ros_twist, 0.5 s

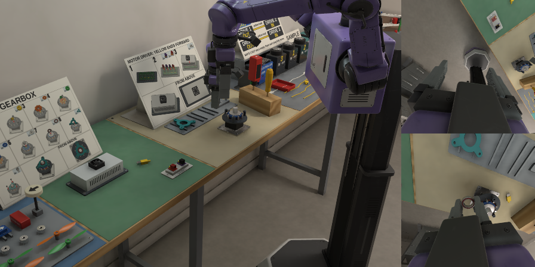R 464 -157 134, 1 0 -100, -19 -98 0, 31. L 481 251 373, 0 0 -100, 0 -100 0, 94. Base. Camera 607 1484 895, -5 -88 -48, -100 4 2

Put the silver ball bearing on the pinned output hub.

right_twist: {linear: {x: -0.127, y: -0.060, z: -0.054}, angular: {x: 0.00, y: 0.00, z: 0.00}}
right_gripper: {position: 0.000}
left_twist: {linear: {x: 0.000, y: 0.000, z: 0.000}, angular: {x: 0.00, y: 0.00, z: 0.00}}
left_gripper: {position: 0.094}
cmd_vel: {linear: {x: 0.000, y: 0.000}, angular: {z: 0.000}}
